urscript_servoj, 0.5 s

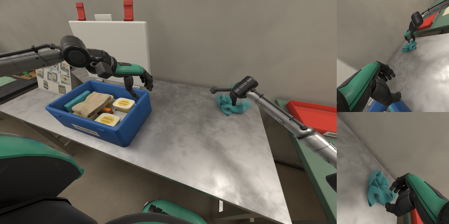R joints 66 24 -61 80 15 -72 45, 675 -126 945, 24 -25 -94, 97 4 23, 36, tips 15 22 124, 21 72 125, 4 72 125, -12 73 122, -28 75 109. L joints 41 100 -28 132 94 -44 11, 428 256 1083, 16 -9 -98, -86 48 -19, 44, tips 15 -17 124, 21 -76 125, 4 -76 125, -12 -77 122, -28 -79 109. Torso joints 276. Base. Head 20 40. Camera 119 29 1334, 66 26 -70, 34 -94 -3
servoj([1.1433, 0.4196, -1.0709, 1.3935, 0.2592, -1.2577, 0.7778]) # right
rq_move(160) # right
set_thumb([0.015, 0.022, 0.124]) # right
set_index([0.021, 0.072, 0.125]) # right
set_middle([0.004, 0.072, 0.125]) # right
set_ring([-0.012, 0.073, 0.122]) # right
set_little([-0.028, 0.075, 0.109]) # right
servoj([0.7232, 1.7449, -0.4808, 2.3073, 1.6376, -0.7692, 0.2000]) # left
rq_move(139) # left
set_thumb([0.015, -0.017, 0.124]) # left
set_index([0.021, -0.076, 0.125]) # left
set_middle([0.004, -0.076, 0.125]) # left
set_ring([-0.012, -0.077, 0.122]) # left
set_little([-0.028, -0.079, 0.109]) # left
set_torso([0.276])
set_base([0.000, 0.000, 0.0000])
set_head([0.3508, 0.6967])

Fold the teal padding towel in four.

servoj([1.1641, 0.2743, -1.1196, 1.1776, 0.1562, -1.2188, 0.8258]) # right
rq_move(161) # right
set_index([0.021, 0.073, 0.125]) # right
servoj([0.7267, 1.3767, -0.4157, 2.3116, 1.4000, -1.0170, 0.2649]) # left
rq_move(138) # left
set_base([0.000, 0.000, 0.0002])
